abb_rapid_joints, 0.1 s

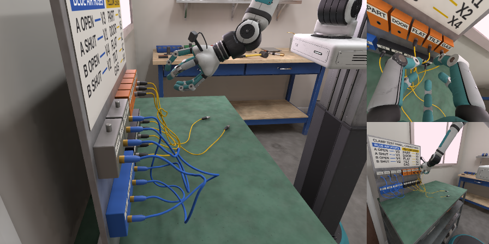R joints -35 38 112 61 -40 81, 671 258 311, 85 -8 -51, -28 -91 -32, 50, tips 0 -33 146, 31 -10 147, 20 27 146, -19 27 147, -31 -10 147. Torso joints 889. Base. Camera 638 1001 520, 1 -90 -45, -100 -1 1
MoveAbsJ [-34.9,37.7,112.3,60.8,-39.5,81.5], vmax, fine, tool0;
g_MoveTo 50.0;
Set_thumb [0.0,-32.9,146.3];
Set_index [31.4,-10.3,146.6];
Set_middle [19.7,26.9,146.3];
Set_ring [-18.9,26.7,146.6];
Set_little [-31.1,-10.3,146.6];
Set_torso [889.1];
Set_base [0.0,0.0,0.0];

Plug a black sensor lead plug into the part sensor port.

MoveAbsJ [-35.5,37.9,112.8,75.0,-43.9,80.1], vmax, fine, tool0;
Set_thumb [0.0,-32.8,146.3];
Set_index [31.6,-10.4,146.6];
Set_middle [19.3,26.8,146.3];
Set_ring [-18.9,26.9,146.6];
Set_little [-30.9,-10.6,146.6];
Set_base [0.2,0.0,0.0];
